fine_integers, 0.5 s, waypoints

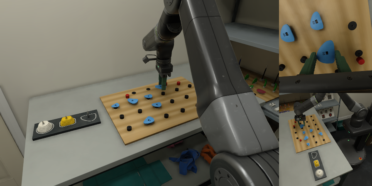R 677 -152 73, 0 0 -100, 98 -21 0, 43. Base. Camera -32 250 519, 80 -31 -52, -37 -93 -2
67701,-15152,7267,24432,19709,31,4265,0,0,0

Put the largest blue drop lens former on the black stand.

65549,4469,8044,23316,21033,61,3772,4,-1,-1
